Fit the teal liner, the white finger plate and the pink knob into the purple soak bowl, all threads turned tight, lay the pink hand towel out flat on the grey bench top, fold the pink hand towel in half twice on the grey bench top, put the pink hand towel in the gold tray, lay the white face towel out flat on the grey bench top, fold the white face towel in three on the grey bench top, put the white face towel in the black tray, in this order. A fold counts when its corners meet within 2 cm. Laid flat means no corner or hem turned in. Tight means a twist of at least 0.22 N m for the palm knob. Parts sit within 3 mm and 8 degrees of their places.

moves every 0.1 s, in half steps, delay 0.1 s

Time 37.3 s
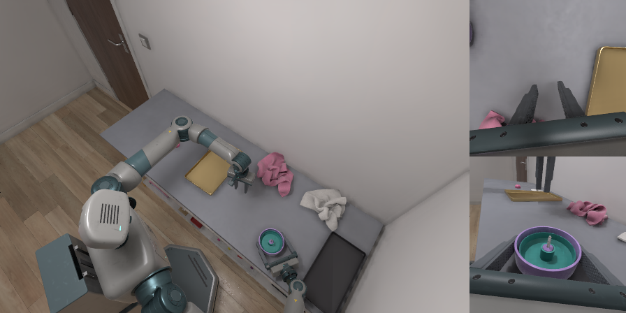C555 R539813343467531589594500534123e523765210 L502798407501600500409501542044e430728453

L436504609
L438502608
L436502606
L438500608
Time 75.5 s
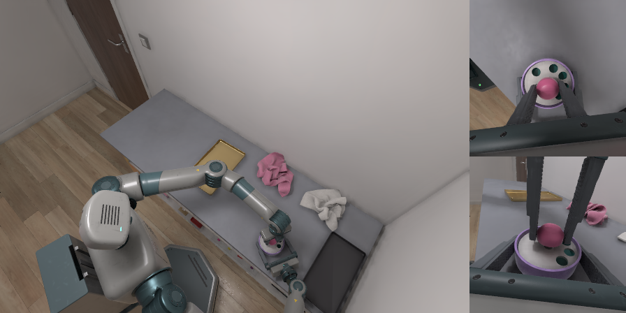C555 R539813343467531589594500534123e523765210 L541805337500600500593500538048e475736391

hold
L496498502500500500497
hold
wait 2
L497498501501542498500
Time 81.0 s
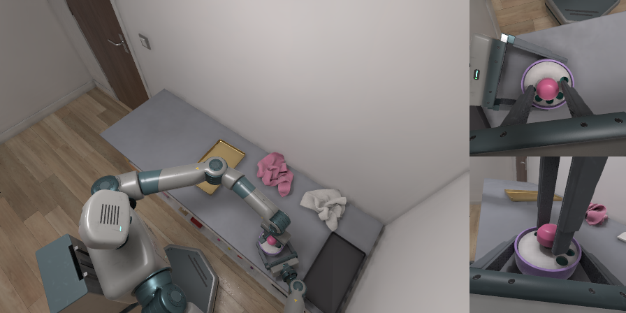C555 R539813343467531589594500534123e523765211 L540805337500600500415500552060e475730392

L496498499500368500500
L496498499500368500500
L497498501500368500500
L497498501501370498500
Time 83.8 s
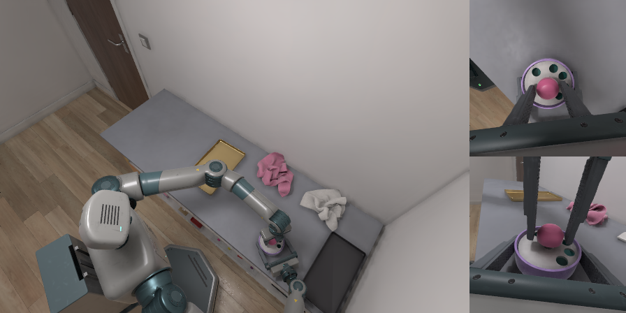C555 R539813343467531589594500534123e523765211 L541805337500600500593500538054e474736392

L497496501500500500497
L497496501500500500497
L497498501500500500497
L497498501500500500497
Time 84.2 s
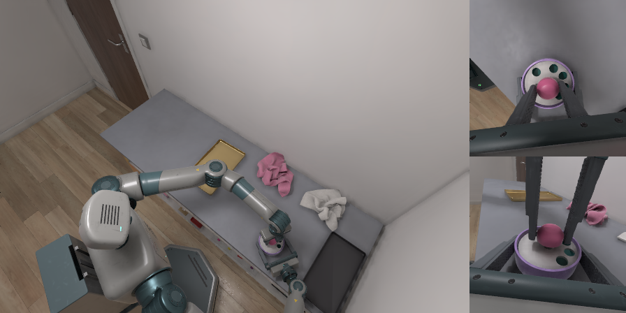C555 R539813343467531589594500534123e523765211 L541805337500600500593500538048e474736392

L496498499500500500497
hold
L496498499500500500497
hold
L497498501
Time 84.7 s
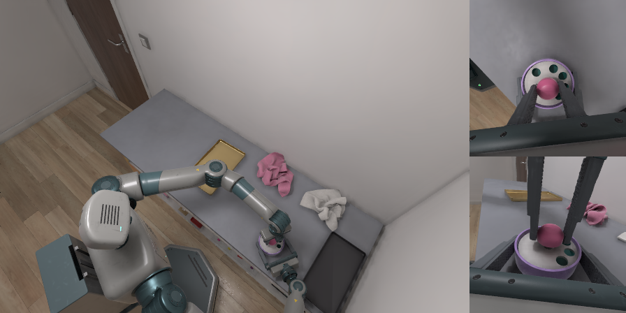C555 R539813343467531589594500534123e523765211 L541805337500600500593500538047e475736391

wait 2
L497498501500542500500
L497498501500582500500
L497498501500614500500
L497498501500620500500
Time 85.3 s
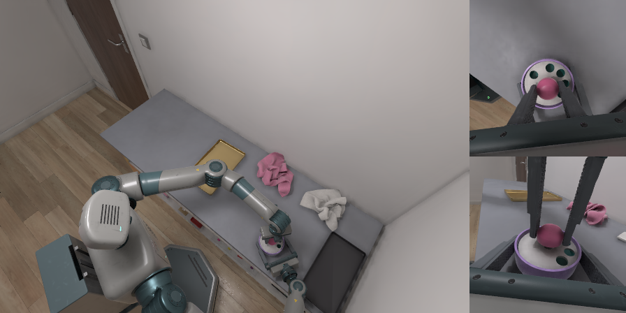C555 R539813343468531589594500534123e523765211 L541805337500600500600500500047e475735391

L497498501500622500500
L497498501500622500500
L497498501500624500500
L496498499500624500500
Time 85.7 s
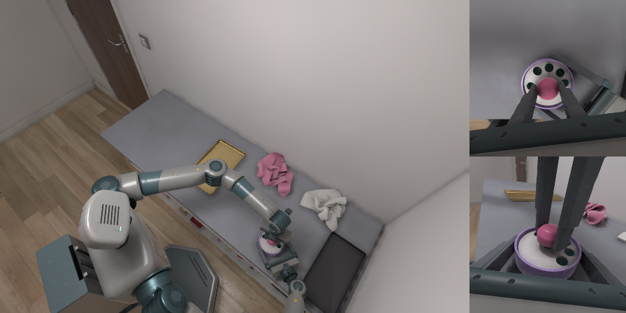C555 R539813343468531589594500534123e523765211 L541805337500600500574500433047e475733391

L496498499500622500500
L496498499500622500500
L497498501500622500500
L497498501500622500500
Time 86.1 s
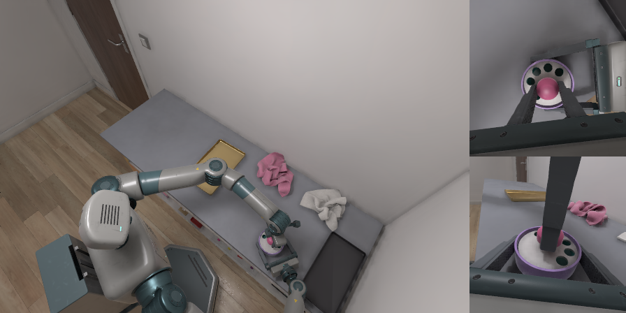C555 R539813343467531589594500534123e523765211 L541805337500600500509500400047e475732392

L497498501500622500500
L497496501500622500500
L497496501500624500500
L497496501500624500500
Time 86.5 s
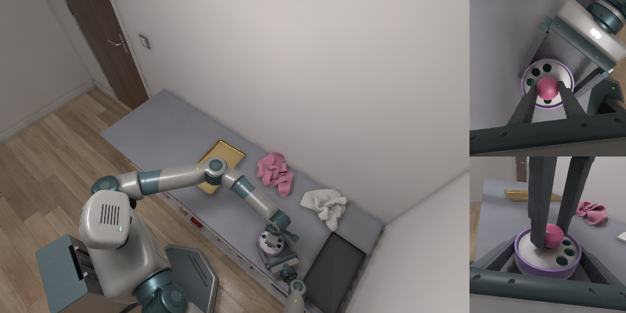C555 R539813343468531589594500534123e523765210 L541805337500600500439500421047e475731392

L497498501500622500500
L497498501500622500500
L497498501500622500500
L497498501500622500500
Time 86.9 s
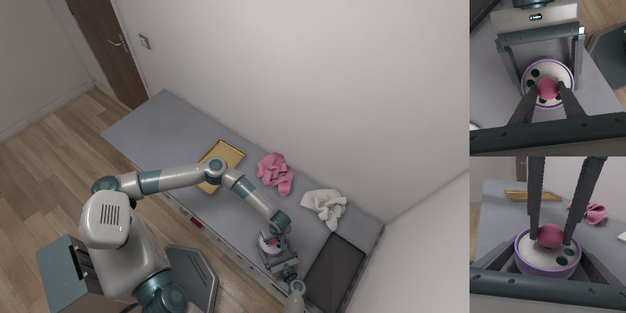C555 R539813343468531589594500534123e523765211 L541805337500600500401500483047e475730391

L497496501498622499500
L497496501498622499500
L497496501500624500500
L496496499501624498500
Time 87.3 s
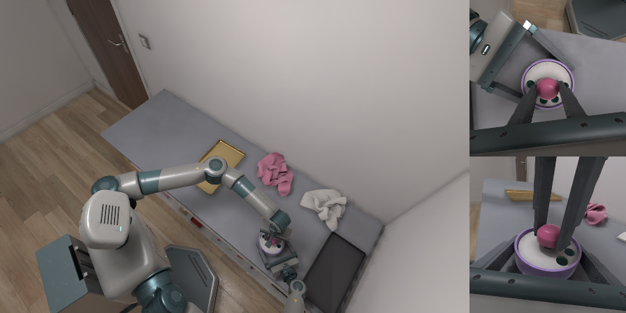C555 R539813343468531589594500534123e523765210 L540805337500600500416500554047e475729392

L496498499501622498500
L496498499500622500500
L497498501500622500500
L497498501500622500500
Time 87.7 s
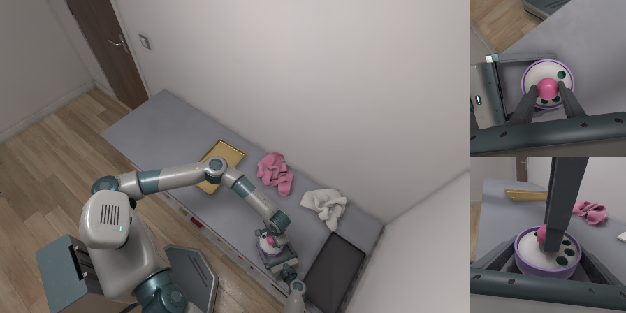C555 R539813342467531589594500534123e523765210 L540806337500600500475499597047e475729391

L497498501500622500500
L497498501500616500500
L496498499500582500500
L496498499500542500500
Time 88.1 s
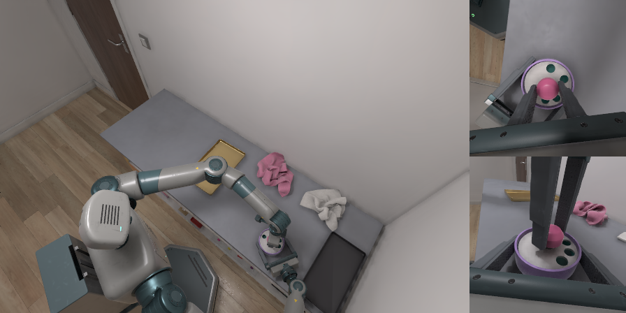C555 R539813343468531589594500534123e523765211 L541806337500600500542500591047e475728391

hold
hold
hold
L497498501500500500513
hold
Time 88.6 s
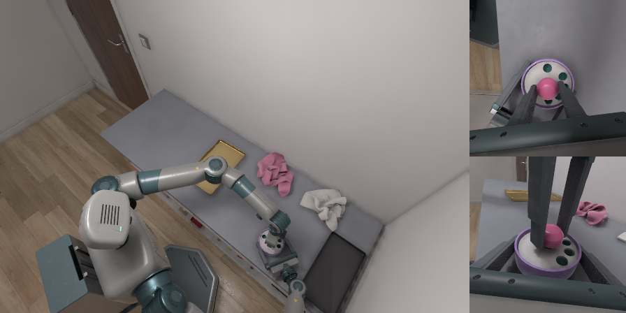C555 R539813343467531589594500534123e523765211 L541806337500600501547500589047e475728391

hold
hold
L497496501498492499500
L497496501498456499500e498512499
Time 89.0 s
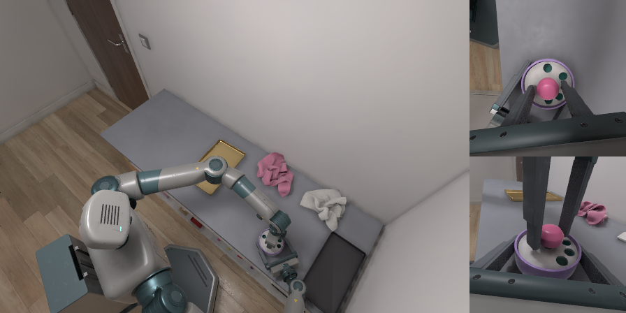C555 R539813343467531589594500534123e523765211 L541806337500600500546500589060e475728391

L496496502500414500500
L496498502500382500500
L497498501501372498500
L498498499501368498500
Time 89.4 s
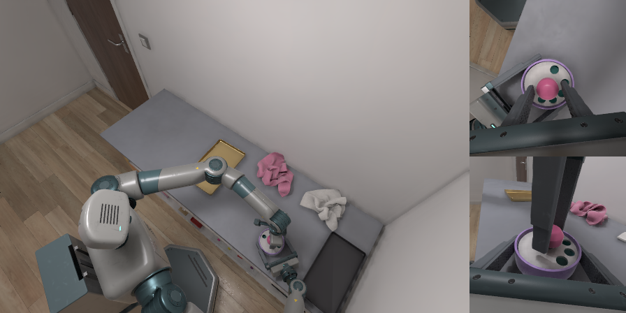C555 R539813343467531589594500534123e523764211 L541806337500600500487500599060e475730392

L498496499500368500500
L497496501498368499500
L496498499498370499500
L496498499498370499500
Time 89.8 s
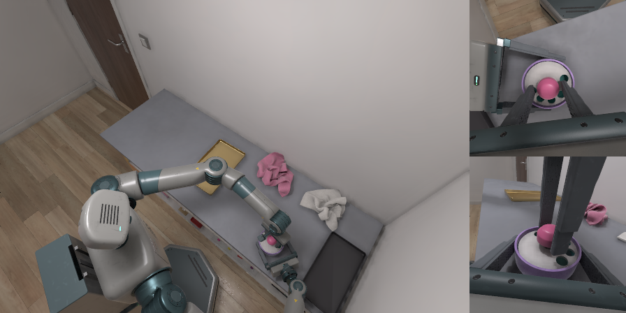C555 R539813343467531589594500534123e523764211 L541805337500600500420500560060e475730392

L496498499500370500500
L497496501500368500500
L497498501500368500500
L496498502500368500500
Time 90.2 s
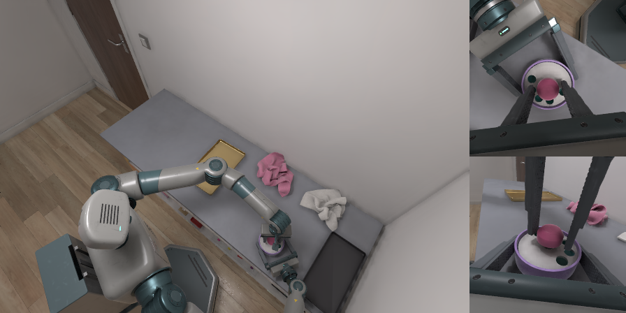C555 R539813343467531589594500534123e523764211 L541805337500600500401500485060e475731391

L496498502501370498500
L496496502501370498500
L496496499501370498500
L496496499498368499500
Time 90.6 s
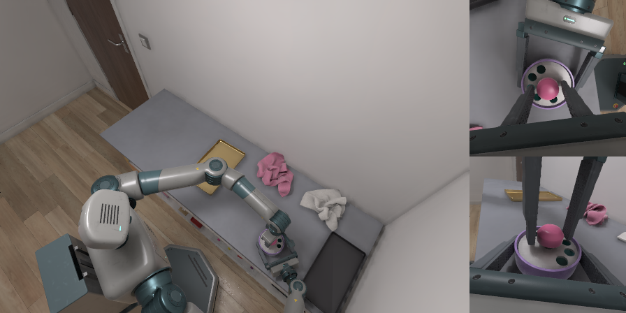C555 R539813343467531589594500534123e523764211 L541805337500600501442500419060e475731391

L497496501498368499500
L497498501498368499500
L497498501500368500500
L496498499500368500500
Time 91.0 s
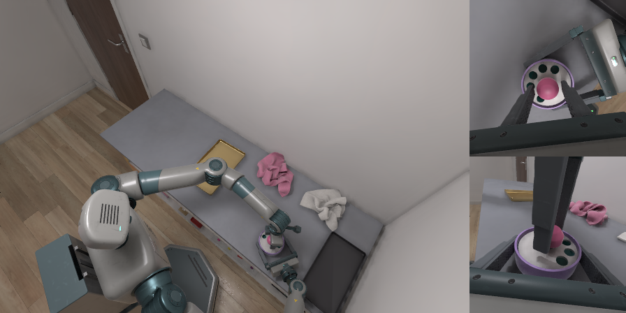C555 R539813343467531589594500534123e523764211 L541805337500600500518500402060e475732392

L496498499500370500500
L496498499500370500500
L497498501500370500500
L497498501500368500500
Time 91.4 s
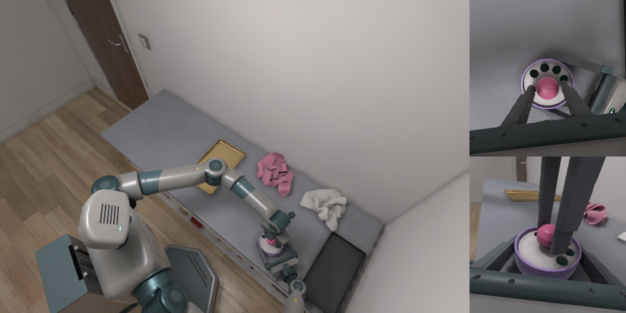C555 R539813343467531589594500534123e523764211 L541805337500600500583500444060e475733392

L497498501500368500500
L497498501500368500500e500518493
L496498502500376500500
L497498501500414500500
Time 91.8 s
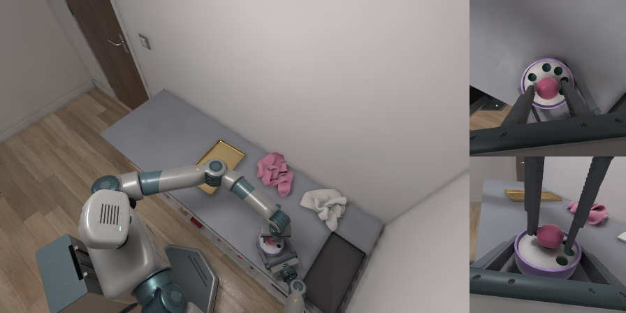C555 R539813343467531589594500534123e523765211 L541806337500600500598500520060e474736392

L497496501500456500500
hold
hold
hold
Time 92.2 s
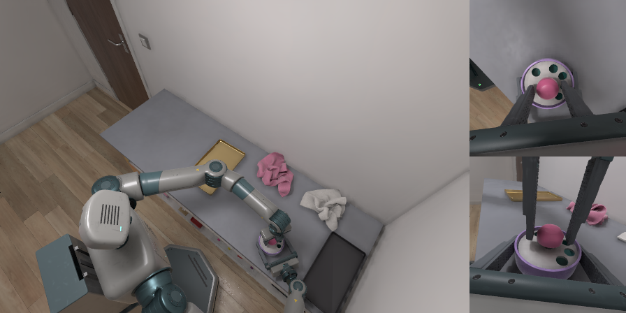C555 R539813343467531589594500534123e523765211 L541805337500600500592500538060e474736392

L494498501500500500497
hold
L497498501501500498497
L497498501
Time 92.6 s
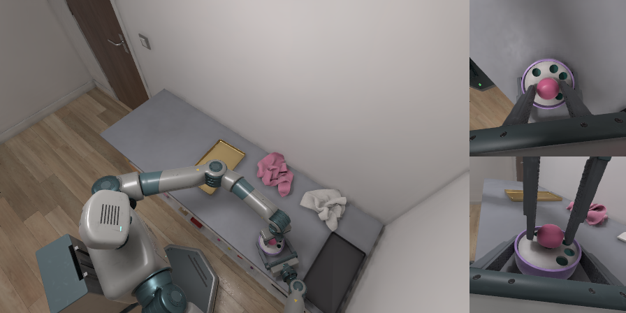C555 R539813343467531589594500534123e523765211 L541806337500600500592500538054e474736392

L497498501500500500497
L497496501500500500500
L497496501500500500497
hold
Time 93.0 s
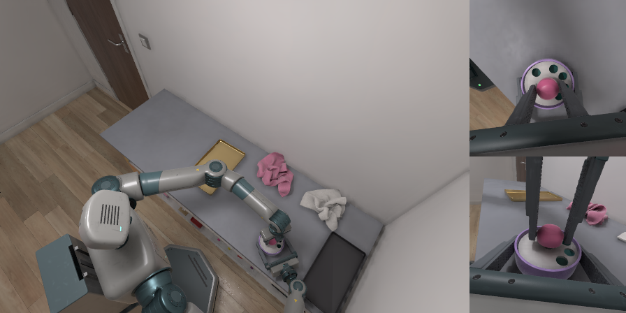C555 R539813343467531589594500534123e523765211 L541805337500600500592500538048e474736392

L496498499500500500497
hold
L497498501500500500497
hold
L497498501
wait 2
L496498499500542500500
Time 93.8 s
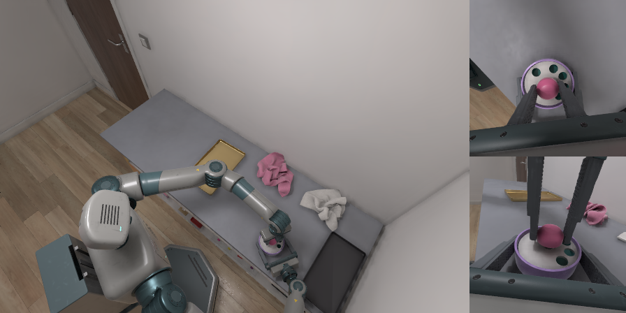C555 R539813343467531589594500534123e523765211 L541805337500600500592500538047e474736391

L496500499500582500500
L496498499500614500500
L497498501500620500500
L497498501500624500500
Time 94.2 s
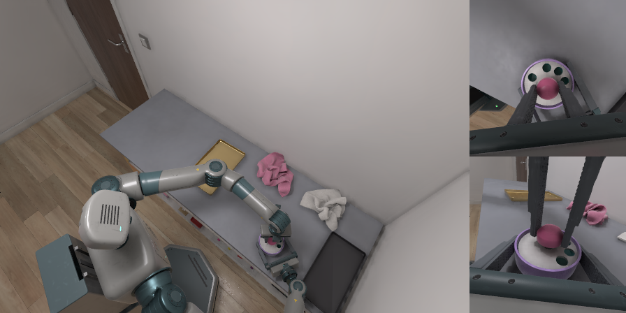C555 R539813343467531589594500534123e523765211 L541805337500600500598500482047e475735392

L497498501500622500500
L496498499500622500500
L496498499500622500500
L496496499500624500500
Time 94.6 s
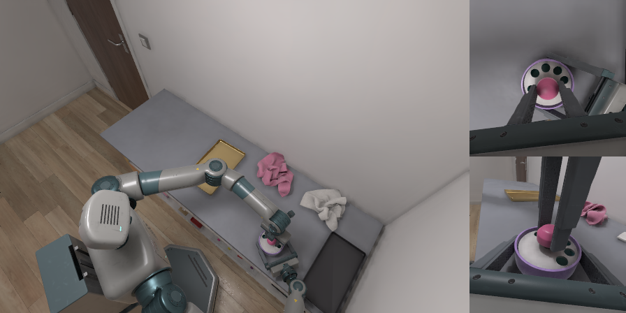C555 R539813343467531589594500534123e523765211 L541805337500600500560500420047e475733392

L496496499500624500500
L497498501500622500500
L497498501500622500500
L497498501500622500500
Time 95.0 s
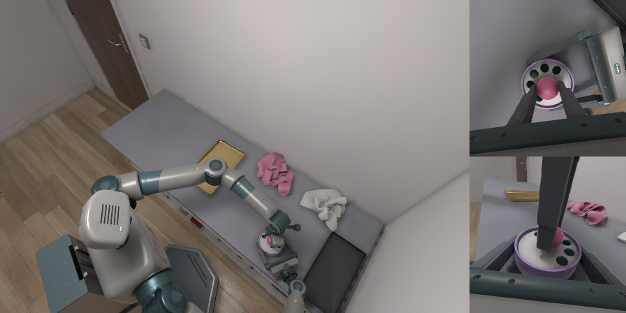C555 R539813343468531589594500534123e523765210 L541806337500600500490500400047e475732392

L497498501500622500500
L497496501500622500500
L497496501500622500500
L497496501500624500500
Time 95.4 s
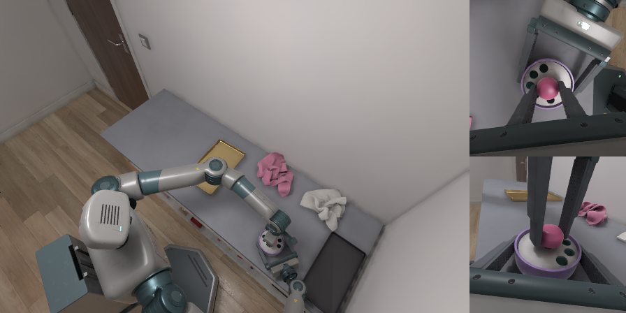C555 R539813343468531589594500534123e523765210 L541805337500600500426500433047e475731391

L497498501500624500500
L497498501500622500500
L497496501498622499500
L496496499498622499500
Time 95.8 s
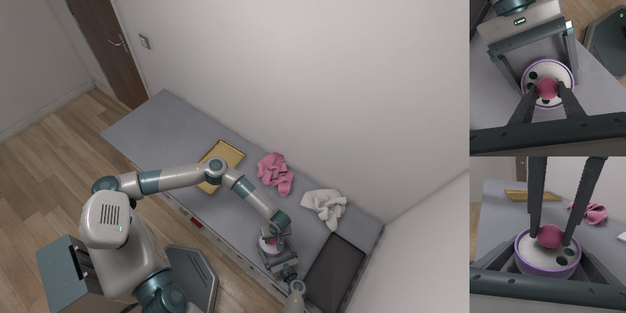C555 R539813343468531589594500534123e523765211 L540806337499600500400499501047e475730391

L496496499498624499500
L496496499501622498500
L498496499501622498500
L498496499500622500500
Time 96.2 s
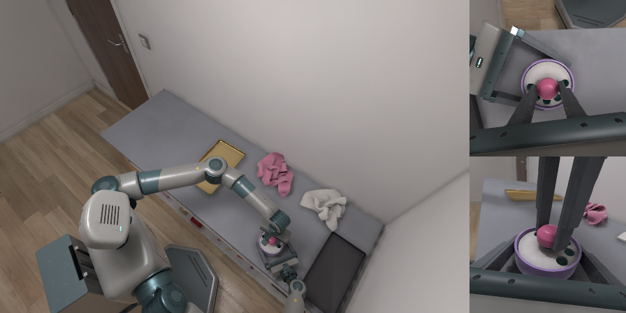C555 R539813342468531589594499534123e523765210 L540806337500600500428500569047e475729392

L497498501500622500500
L497498501500622500500
L497496501500624500500
L497496501500624500500
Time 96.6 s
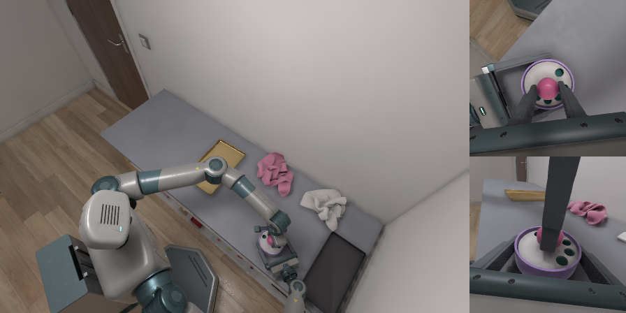C555 R539813343468531589594500534123e523765210 L541806337500600501493499600047e475729391

L496496499500616500500
L496496499498580499500
L496496499500542500500
hold
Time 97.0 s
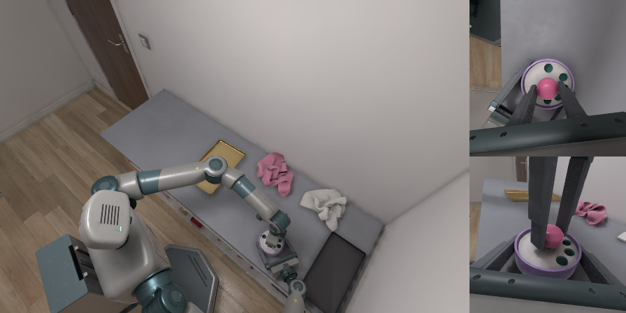C555 R539813343467531589594500534123e523765210 L541806337500600500546500589047e475728392

L497496501500502500500
hold
L497498501498498499513
hold
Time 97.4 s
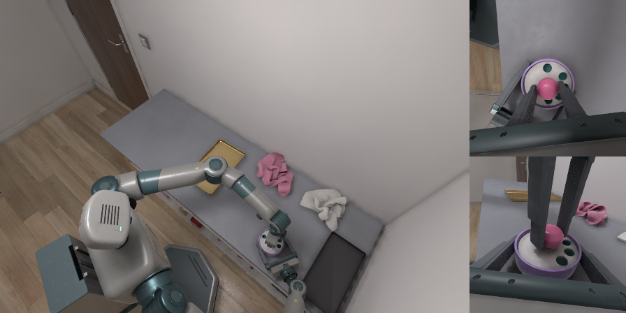C555 R539813342467531589594500534123e523765211 L541805337500600500546500589060e475728392

L497498501500500500500
hold
L496496499500494500500
L496496499500456500500
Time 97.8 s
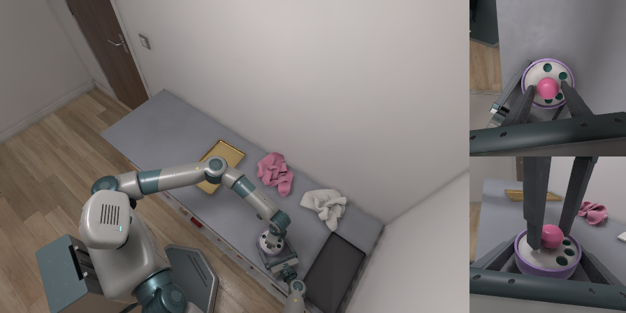C555 R539813343467531589594500534123e523765211 L541806337500600500546500589060e475728391

L496496502500414500500e501512496
L497498501500382500500
L497500501500370500500
L497498501501368498500
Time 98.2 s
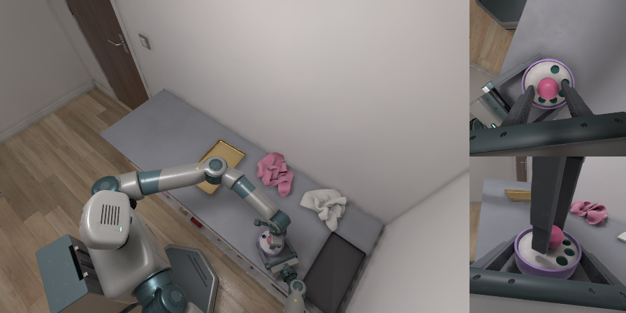C555 R539813343467531589594500534123e523765210 L541806337500600500487500599060e475730391

L497496501501368498500
L494496501499370497500
L496496502498370499500
L496498502498370499500
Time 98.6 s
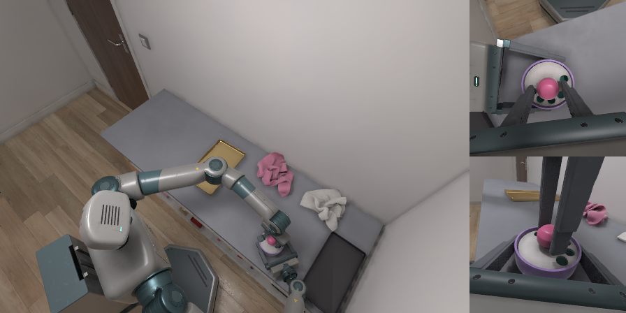C555 R539813343467531589594500534123e523765210 L540805337500600500420500560060e475730392

L497498501500368500500
L497498498500368500500
L497496498500368500500
L497496501498370499500
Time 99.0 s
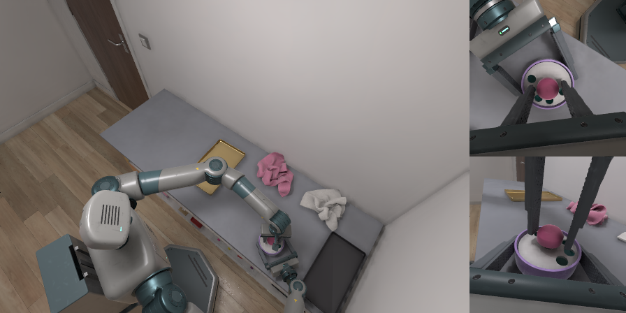C555 R539813343467531589594500534123e523765210 L540805337500600500401500485060e475730391

L497498501498370499500
L497498501500368500500
L497498501500368500500
L497498501501368498500
